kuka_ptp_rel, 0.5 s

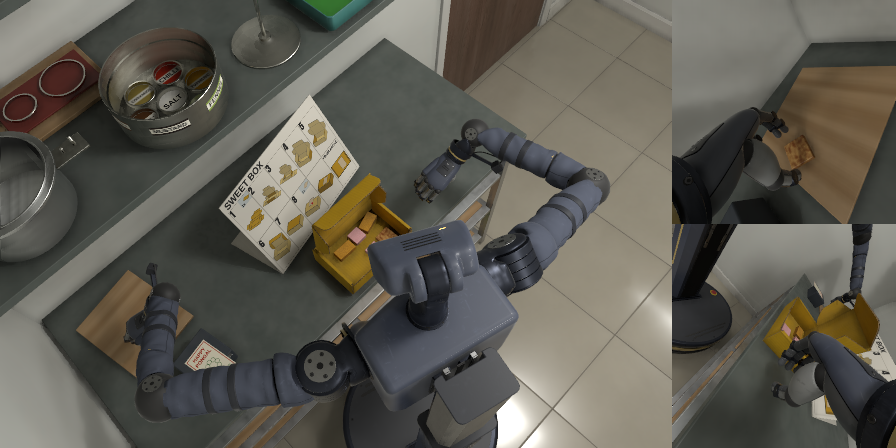R joints 37 70 -47 102 116 -72 -97, 432 -289 922, 19 16 -97, -34 94 9, 27, tips 15 26 124, 21 68 125, 4 68 125, -13 68 121, -27 70 109. L joints 91 72 -119 89 53 -74 115, 486 573 881, 0 0 -100, -12 -99 0, 61, tips 15 -9 124, 24 -85 125, 7 -85 125, -10 -40 66, -22 -39 60. Torso joints 726. Base. Camera -224 241 2392, 43 -15 -89, -48 -87 -9

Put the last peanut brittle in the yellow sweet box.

L: PTP_REL {A1 -3.96, A2 -2.29, A3 -0.17, A4 -3.86, A5 -0.04, A6 3.42, A7 1.99}
L: GRIP(62.4)
